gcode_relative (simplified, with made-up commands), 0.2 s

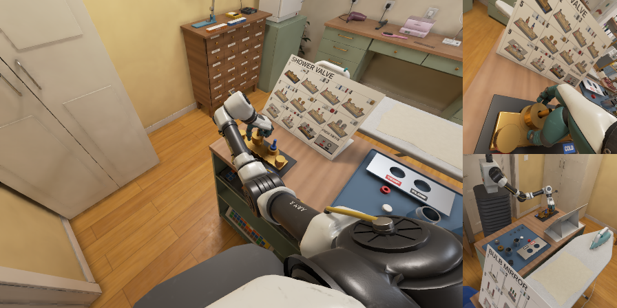R 538 -382 65, 0 1 -100, -7 -100 -1, 61, tips 15 9 124, 24 85 125, 6 85 126, -10 40 65, -22 40 57. Base. Head -25 50. Camera 67 -36 643, 57 -27 -77, -42 -91 0

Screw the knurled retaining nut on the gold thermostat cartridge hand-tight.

G91 G1 X-0.1 Y-0.3 Z0.3 A-0.1 B-0.3 C23.0 S60.7
M100 (little) -0.2 -0.1 1.2
